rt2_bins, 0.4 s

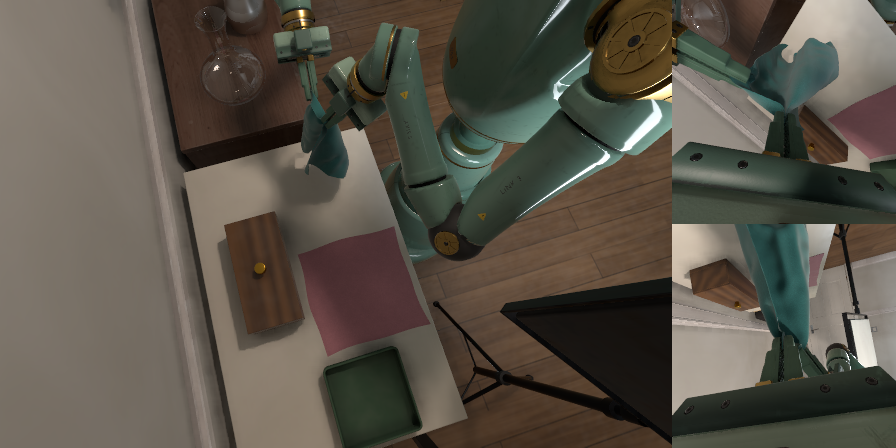R 418 43 1083, -21 87 -44, -97 -25 -3, 3. L 376 118 1107, 47 -1 -88, -63 70 -35, 3. Base. Camera 351 517 1738, 1 -28 -96, -100 -4 0

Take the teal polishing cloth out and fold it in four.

0 129 122 146 124 126 128 244 128 128 128 128 129 129 229 128 128 128
